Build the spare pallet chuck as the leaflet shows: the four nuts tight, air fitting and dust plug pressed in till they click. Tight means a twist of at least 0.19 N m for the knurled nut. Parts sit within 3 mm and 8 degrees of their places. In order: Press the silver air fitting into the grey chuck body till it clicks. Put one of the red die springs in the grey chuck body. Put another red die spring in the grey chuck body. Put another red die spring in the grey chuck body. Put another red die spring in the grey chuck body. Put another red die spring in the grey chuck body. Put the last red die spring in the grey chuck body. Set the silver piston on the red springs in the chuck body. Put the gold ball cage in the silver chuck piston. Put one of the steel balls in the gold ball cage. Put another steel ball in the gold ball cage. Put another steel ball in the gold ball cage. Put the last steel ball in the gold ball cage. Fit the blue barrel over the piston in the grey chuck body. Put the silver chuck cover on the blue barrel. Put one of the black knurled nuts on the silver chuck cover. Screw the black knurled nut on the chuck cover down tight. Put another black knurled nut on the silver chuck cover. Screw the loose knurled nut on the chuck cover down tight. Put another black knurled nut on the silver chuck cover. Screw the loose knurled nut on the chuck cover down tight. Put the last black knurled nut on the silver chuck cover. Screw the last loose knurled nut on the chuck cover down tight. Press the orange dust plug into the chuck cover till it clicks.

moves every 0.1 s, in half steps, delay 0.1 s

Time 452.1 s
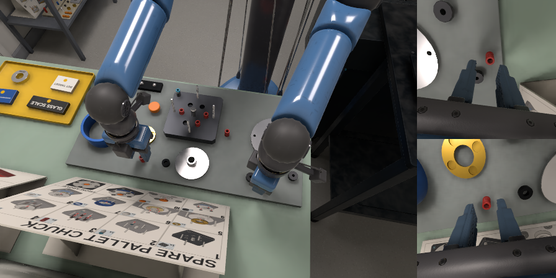C562 R458653316500600500598500479032e481571389 L536652296500600500449500414032e573572364

L502498497
hold
hold
R502510501
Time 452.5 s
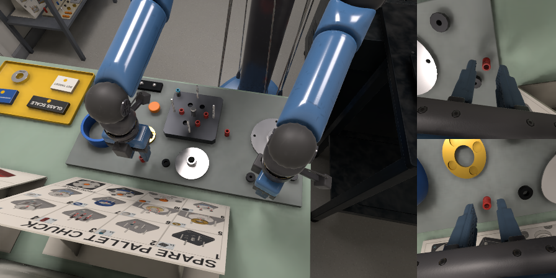C562 R458652316500600500598500479032e481571389 L538652294500600500447500415032e573571362

R502520501
R500522500
R500520500
R500514500
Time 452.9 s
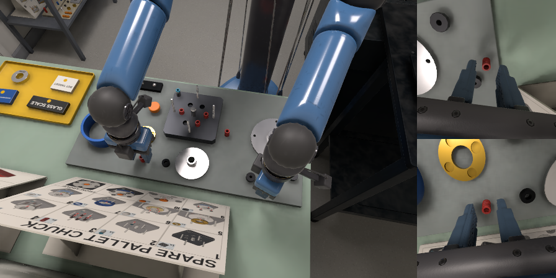C562 R458656316500600500598500479032e481569388 L538652294500600500447500415032e573571362

hold
hold
R501498503500500500468
hold
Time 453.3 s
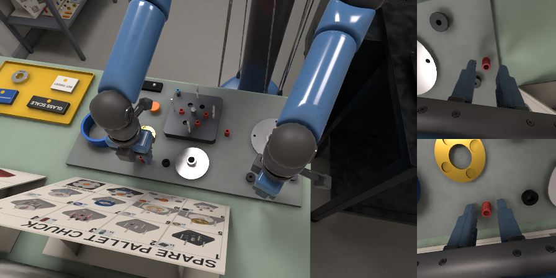C562 R458658316500600500598500479032e480568386 L538652294500600500447500415032e573571362

hold
hold
hold
R500500500
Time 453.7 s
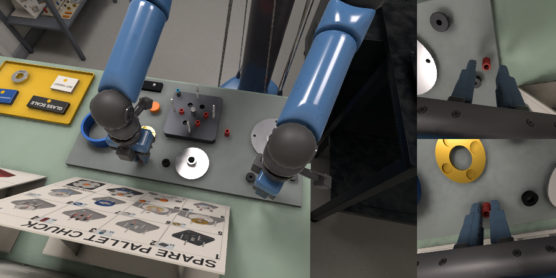C562 R458658316500600500598500479014e480568387 L538652294500600500447500415032e573571362

hold
hold
R512492511
R525484521
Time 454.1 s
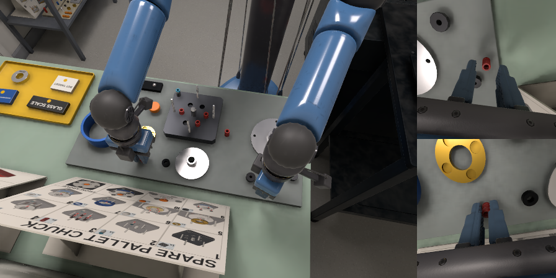C562 R459657316500600500598500479013e480568386 L538652294500600500447500415032e573571362

R539476536
R549468547
R558468556
R569466565501500498500
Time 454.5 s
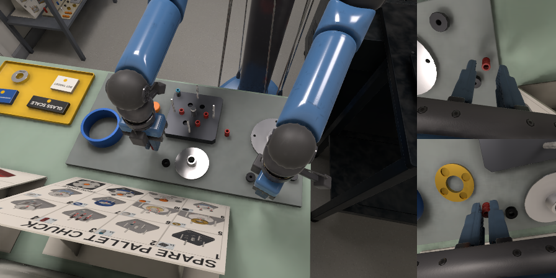C562 R468652324499600500598501479013e487581400 L538652294500600500447500415032e573571362

R573468570
R569476565
R555490553
R537502535
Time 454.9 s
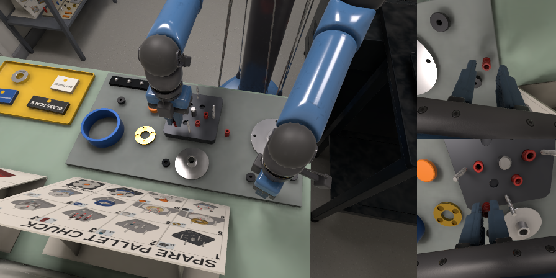C562 R483646339500600499598500479013e494592416 L538652294500600500447500415032e573571362

R523514520
R509528508
R502530501
R500516500
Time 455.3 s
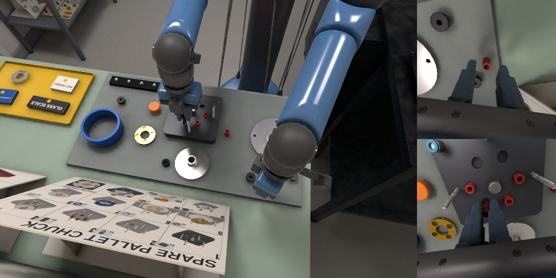C562 R487650343500600500598500479013e497594422 L538652294500600500447500415032e573571362

hold
hold
hold
hold
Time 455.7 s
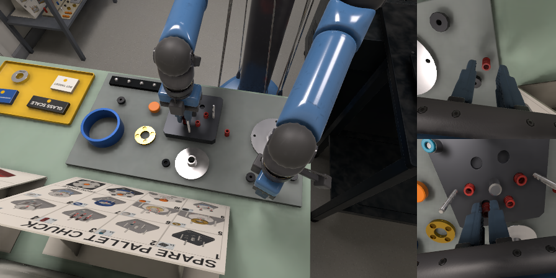C562 R487651342500600500598500479013e497594422 L538652294500600500447500415032e573571362

R500502500
R499504502
R499506502
R500508500
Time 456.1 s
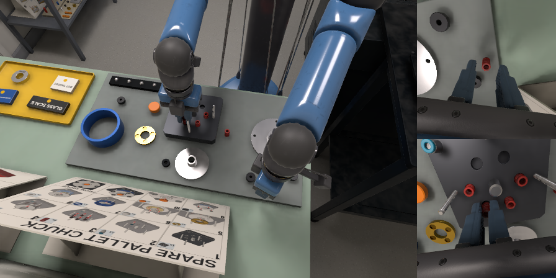C562 R487652343500600500598500479013e497594422 L538652294500600500447500415032e573571362

R500506500
hold
hold
R502506501
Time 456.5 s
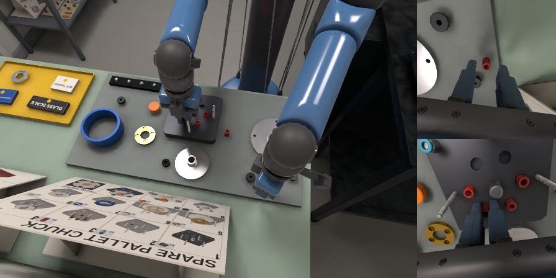C562 R487653343500600500598500479013e497594422 L538652294500600500447500415032e573571362

R502514501500500500510
R500510500500500500507
hold
hold
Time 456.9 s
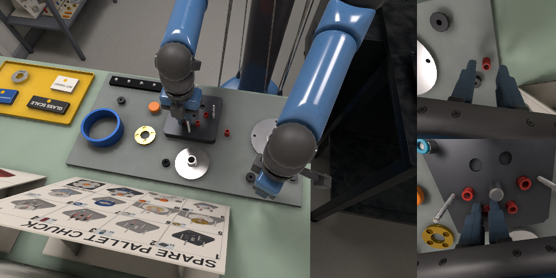C562 R487655343500600500598500479018e497594422 L538652294500600500447500415032e573571362

hold
hold
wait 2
R500486500500500500512
R502468501500498500500
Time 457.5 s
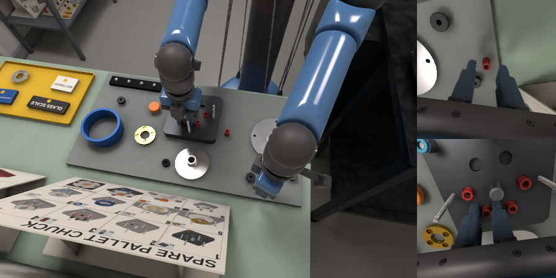C562 R487655343500600500598500479020e497594422 L538652294500600500447500415032e573571362

R507446500500488500500
R518430497500474500500
R533432491500454500500
R545446489500436500500
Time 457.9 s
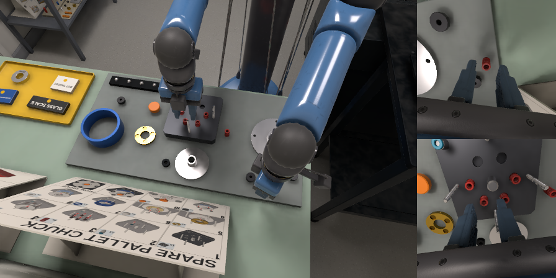C562 R489644342500600500599500489032e497594421 L538652294500600500447500415032e573571362

R554468487500424500500
R556486486500420500500
R556500486500420500500
R554512487500420500500
